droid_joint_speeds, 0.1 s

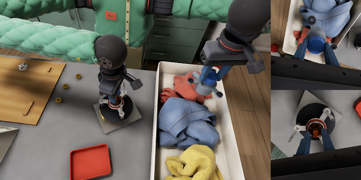R joints 106 22 -90 103 105 -92 5, 684 81 962, 0 -1 -100, 97 -23 0, 28. L joints 114 64 -86 111 109 -110 61, 648 378 1079, -1 0 -100, 17 -99 0, 40. Torso joints 455. Base. Camera 1002 172 1470, -57 -4 -82, -11 99 3

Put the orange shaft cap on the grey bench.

[0.00, 0.01, 0.00, 0.01, 0.00, 0.00, 0.01, 0.74, 0.00, 0.00, 0.00, 0.00, 0.00, 0.00, 0.00, 0.73, 0.000, 0.000, 0.000, 0.00]
